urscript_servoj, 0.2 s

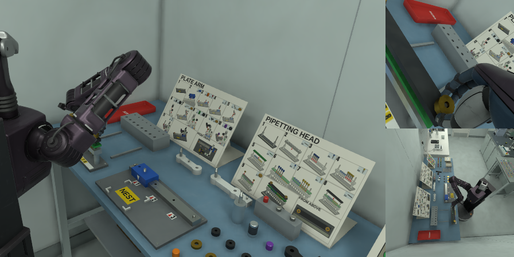R joints 134 24 -124 141 72 -70 125, 385 -54 144, -1 1 -100, 99 -15 -1, 19, tips 12 23 104, 21 56 105, 5 55 104, -8 35 47, -18 35 43. Torso joints 621. Base. Camera -618 -765 800, 85 27 -45, 34 -94 7
servoj([2.3330, 0.4256, -2.1672, 2.4598, 1.2550, -1.2170, 2.1830])
rq_move(194)
set_thumb([0.012, 0.023, 0.104])
set_index([0.021, 0.056, 0.105])
set_middle([0.005, 0.055, 0.104])
set_ring([-0.008, 0.035, 0.047])
set_little([-0.018, 0.035, 0.043])
set_torso([0.621])
set_base([0.000, 0.000, 0.0000])

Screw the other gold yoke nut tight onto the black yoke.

servoj([2.4201, 0.1782, -2.2302, 2.3148, 1.5824, -1.2602, 2.5437])
rq_move(240)
set_thumb([0.015, 0.035, 0.101])
set_index([0.019, 0.050, 0.104])
set_middle([0.006, 0.051, 0.103])
set_ring([-0.008, 0.034, 0.048])
set_base([0.000, 0.000, 0.0003])
